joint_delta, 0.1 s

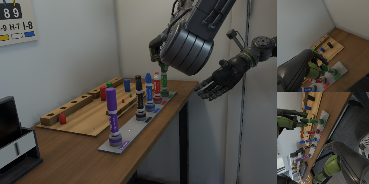R joints -22 11 -36 110 49 -37 76, 233 113 840, -6 100 8, 61 10 -79, 96, tips 15 -12 123, 21 106 124, 4 106 125, -13 107 122, -28 104 102. L joints 20 25 -50 119 -2 -96 65, 412 112 851, 0 0 -100, -97 -23 0, 0, tips 2 -36 124, 29 -57 126, 7 -43 70, -10 -40 63, -22 -40 56. Torso joints 477. Camera -161 775 1045, 70 -65 -30, -70 -71 -6

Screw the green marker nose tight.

Rt500500500 L500500500500500500500510t508507500i492493500m500500499r500500499l500500500
